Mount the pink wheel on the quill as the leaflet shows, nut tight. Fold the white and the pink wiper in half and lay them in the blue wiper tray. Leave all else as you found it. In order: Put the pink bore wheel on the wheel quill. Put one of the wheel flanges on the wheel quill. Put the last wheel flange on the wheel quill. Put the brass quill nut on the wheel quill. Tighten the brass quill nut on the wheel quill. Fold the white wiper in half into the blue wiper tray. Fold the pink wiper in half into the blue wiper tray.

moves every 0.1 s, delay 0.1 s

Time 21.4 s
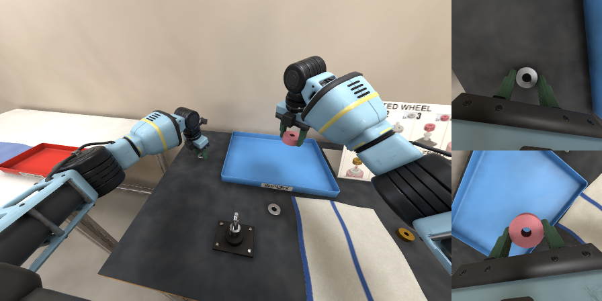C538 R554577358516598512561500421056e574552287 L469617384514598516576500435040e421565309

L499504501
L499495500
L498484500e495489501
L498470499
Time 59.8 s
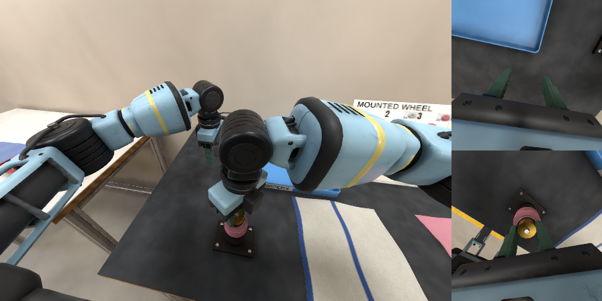C538 R503588296500600501580500560033e579537285 L484591354500600500479500402059e421549311

R501500500500550500500
R501500500500550500500
R501500500499550500500e501490498
R501500500500550500500
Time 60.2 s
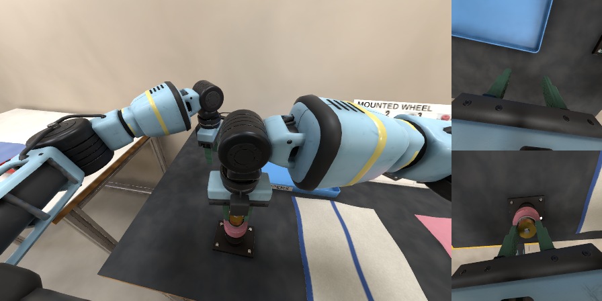C538 R503588296500600500599500487033e579534284 L484591354500600500479500402059e421549311

R501500500500550500500
R501500500500551500500
R501500500500550500500
R501500500500547500515e499491498
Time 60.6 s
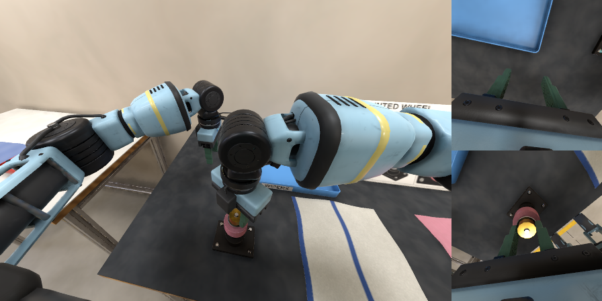C538 R503588296500600500562500422033e579531284 L484591354500600500479500402059e421549311

R501500500500529500500
hold
R500500500500501500500
R499500500500496500500
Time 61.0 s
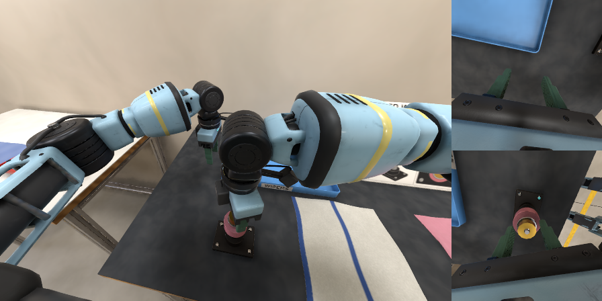C538 R503588296500600500522500402048e579529283 L484591354500600500479500402059e421549311

R499500500500479500500
R500500500500460500500
R500500500500451500500e500506502
R500501500500450500500
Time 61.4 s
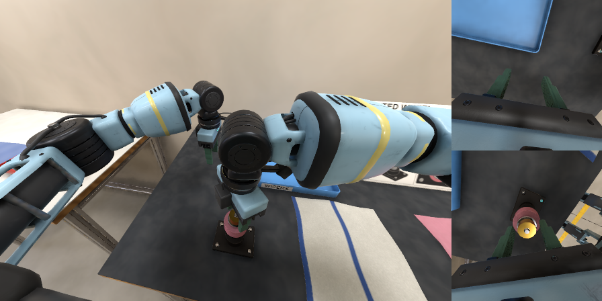C538 R503588296500600500551500414048e579530284 L484591354500600500479500402059e421549311

R500500500500450500500
R500500500500449500500
R500500500500450500500e500505501
R500500500500450500500
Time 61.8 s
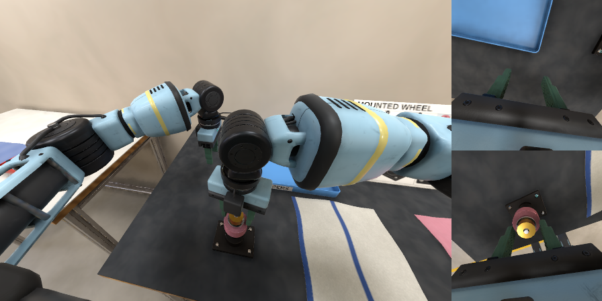C538 R503588296500600500597500474048e579534284 L484591354500600500479500402059e421549311

R500500500500450500500
R500500500500450500500
R500500500500449500500e498504501
R500500500500449500500
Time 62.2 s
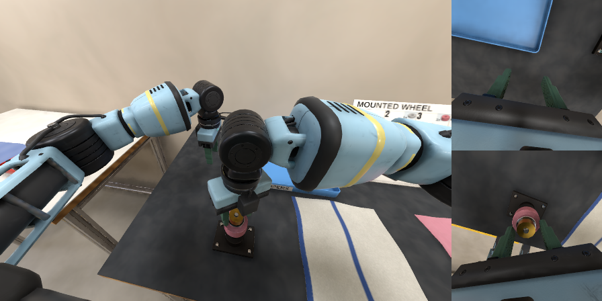C538 R503588296500600500588500548048e579537285 L484591354500600500479500402059e421549311

R500500500500450500500
R500500500500450500500e498504501
R500500500501451500500
R500500500501450500500
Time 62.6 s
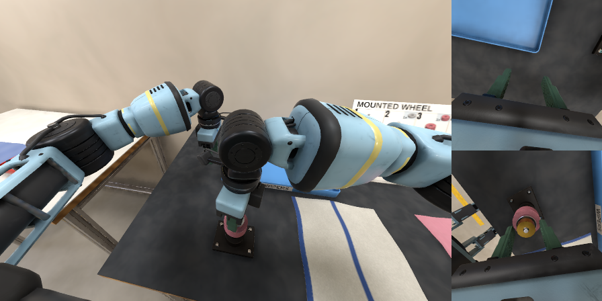C538 R503588296500600500530500596048e579539285 L484591354500600500479500402059e421549311

R500500500500450500500
R500500500500450500500e500502500
R500500500500450500500
R500500500500450500500
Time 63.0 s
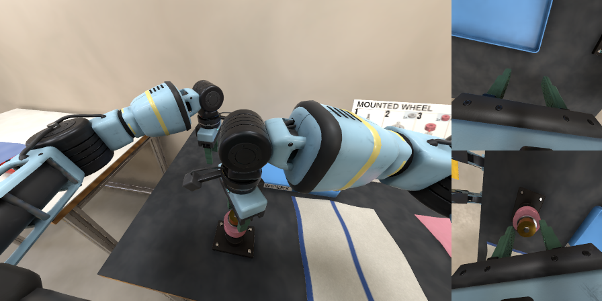C539 R503588296500600500455500589048e579541285 L484591354500600500479500402059e421549311

R499500500500450500500
R500500500500450500500e500501500
R500500500500450500500
R500500500500450500500
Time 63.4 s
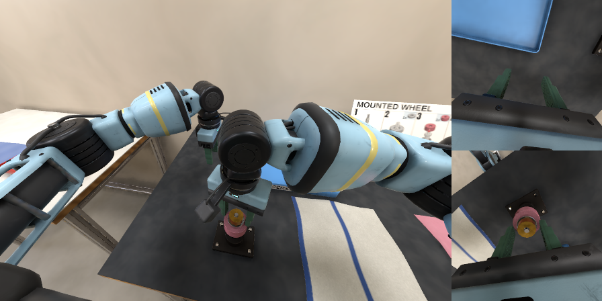C539 R503588296500600500406500533048e578543285 L484591354500600500479500402059e421549311

R500501499500449500500
R500500500500450500500
R500500500500450500500e501500500
R500500500500450500500
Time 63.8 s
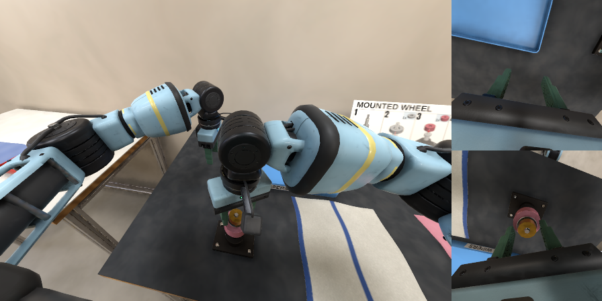C538 R503588296500600500409500458048e578545286 L484591354500600500479500402059e421549311

R500500500500450500500
R500500500500454501500
R500500500500471501500
R500500500500490500500
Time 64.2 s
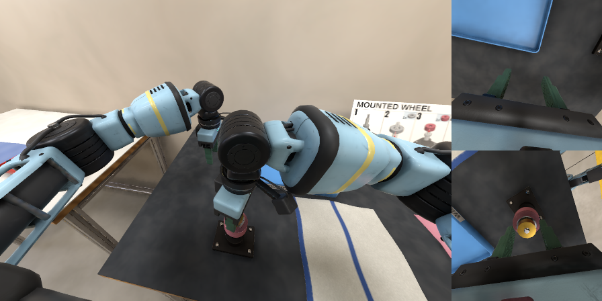C538 R503588296500600500462500408048e578546286 L484591354500600500479500402059e421549311

R500500500
R500500500500500500460
R500500500500501500460
R500500500500501500460
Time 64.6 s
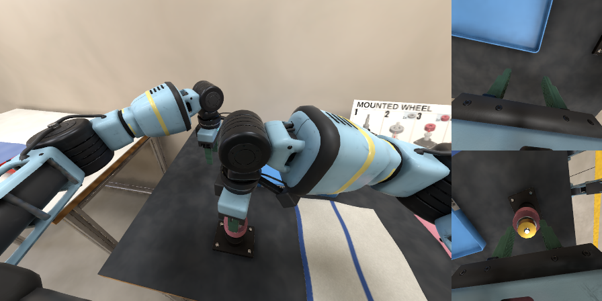C538 R503588296500600500471500404043e578546286 L484591354500600500479500402059e421549311

R500500500500500500490
R500500500500500500490
R500500500500500500490
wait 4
R500500500500521500500
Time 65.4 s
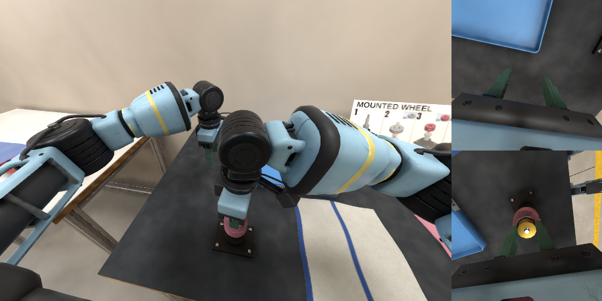C538 R503588296500600500470500405033e578546286 L484591354500600500479500402059e421549311

R500500500500543500500e500496500
R500500500500550500500
R500500501500550500500
R500500501500550500500e502494499
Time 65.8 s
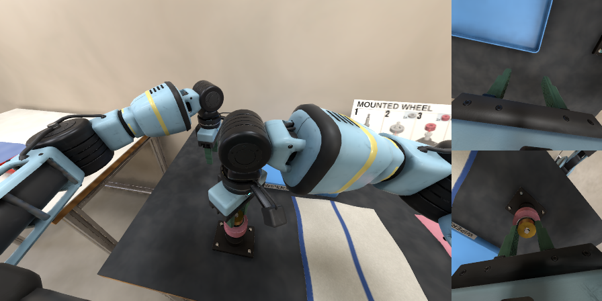C538 R503588295500600500421500439033e578545286 L484591354500600500479500402059e421549311

R500500501500550500500
R501500501500550500500
R501500501500550500500
R501500501500550500500
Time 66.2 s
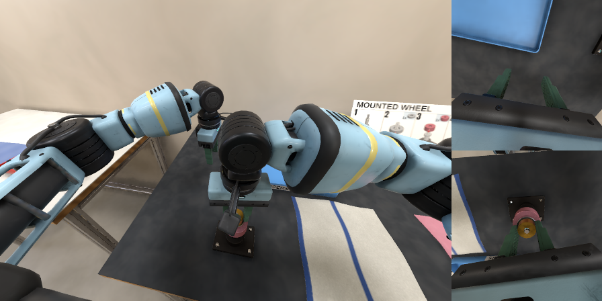C538 R503588296500600500401500510033e578544286 L484591354500600500479500402059e421549311

R501500501500551500500e499495500
R501500501500550500500
R501500501500550500500e501493499
R501500501500550499500
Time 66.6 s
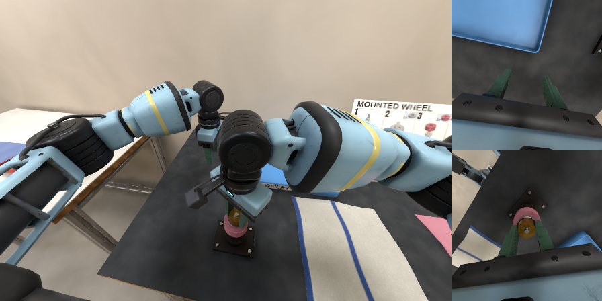C538 R503588296500600500436500577032e578542285 L484591354500600500479500402059e421549311

R501500501500551499500
R501500500500551500500
R501500500500550500500e502494499
R501500500500550499500
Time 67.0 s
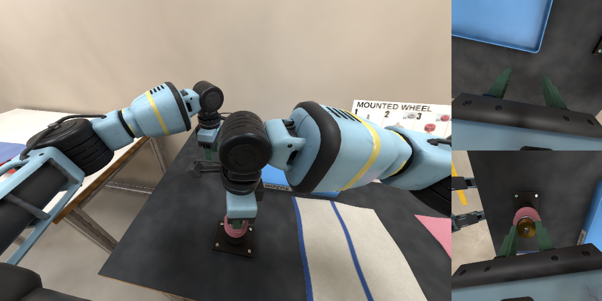C538 R503588296500600500507500600032e579541285 L484591354500600500479500402059e421549311

R501500500500550499500
R501500500500550500500e501494499
R501500500500550500500
R501500500500551500500
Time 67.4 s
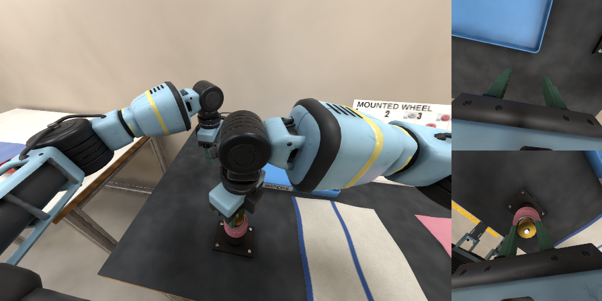C539 R503588296500600501574500567032e579538285 L484591354500600500479500402059e421549311

R501500500500550500500e500494499
R501500500499550500500
R501500500499550500500e502491498
R501500500500550500500
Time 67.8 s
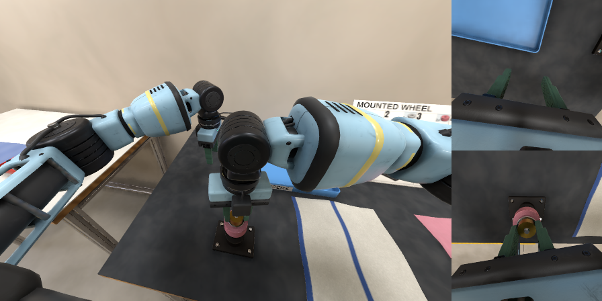C538 R503588296500600500600500496032e579536285 L484591354500600500479500402059e421549311

R501500500500550500500
R501500500500551500500
R501500500500550500500e499492499
R501500500500550500500
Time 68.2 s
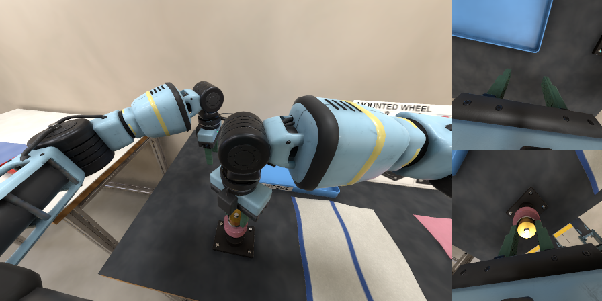C538 R503589296500600500569500428032e579533284 L484592354500600500479500402059e421549311

R501500500500546500516
R501500500500529500500
hold
hold
